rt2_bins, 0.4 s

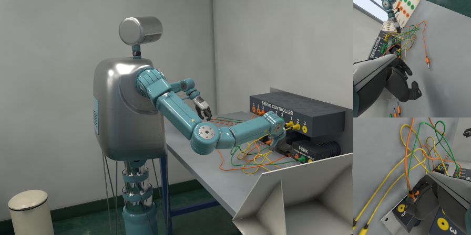R 582 -413 77, 70 -25 -67, 0 94 -34, 4, tips 18 33 107, 18 59 108, 7 45 63. L 449 160 112, 24 8 -97, -30 95 0, 13, tips 18 -27 107, 17 -66 108, 7 -44 74. Base. Camera -289 -1564 653, 30 92 -26, 94 -33 -7

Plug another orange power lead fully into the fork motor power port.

0 150 166 115 128 128 128 254 128 128 128 128 128 128 128 128 128 128 128 128 128 128 128 223 128 128 128 128 128 128 128 128 128 128 128 128
